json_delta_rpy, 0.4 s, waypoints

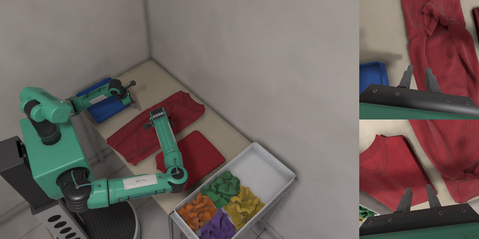R 601 17 162, 26 -4 -97, 14 99 0, 34. L 512 333 151, 42 -6 -90, -14 -99 0, 30. Base. Camera 203 -864 1543, 29 54 -79, 88 -47 0

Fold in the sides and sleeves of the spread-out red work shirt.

{"right": {"position": {"x": -0.7, "y": 0.2, "z": 0.2}}, "left": {"position": {"x": -0.6, "y": 0.5, "z": 0.1}, "rotation": {"roll": 0.0, "pitch": 0.0, "yaw": -0.1}}, "base": {"forward": 5.3, "left": -5.2, "turn_left": 1.8}}
